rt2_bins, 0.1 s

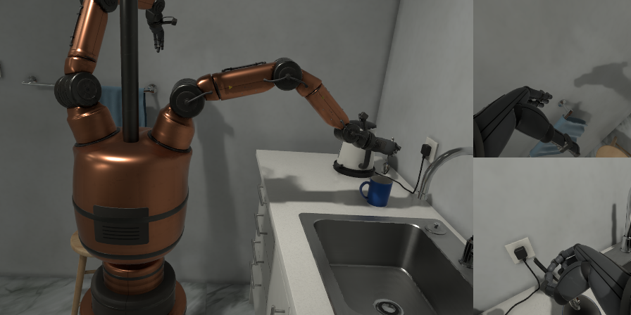R 108 -914 1119, 68 -60 -43, -67 -75 -1, 0, tips 14 29 90, 16 44 92, 5 36 57, -8 35 51. L 566 -13 1358, 0 0 -100, -100 0 0, 81, tips 13 10 103, 18 -89 104, 3 -89 105, -11 -90 102. Camera -1311 -255 1590, 93 -6 -35, -4 -100 7

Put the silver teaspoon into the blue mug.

0 126 129 119 128 128 128 255 128 128 128 128 128 128 128 128 128 128 128 128 128 128 128 128 128 128 0 128 128 128 128 128 128 128 128 128 128 128 128
